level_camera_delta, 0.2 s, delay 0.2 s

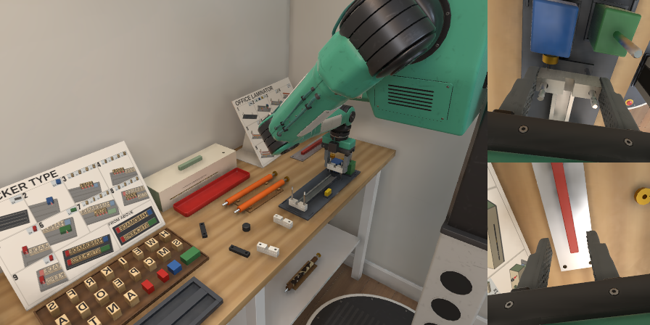R 263 599 1315, 1 100 0, 74 0 -68, 39. L 320 636 1073, -1 100 -1, 74 0 -68, 64. Base. Camera 694, -2 49 87, 100 5 0

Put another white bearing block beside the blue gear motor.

R500500500500500500500 L501529501500500500489 B500500500
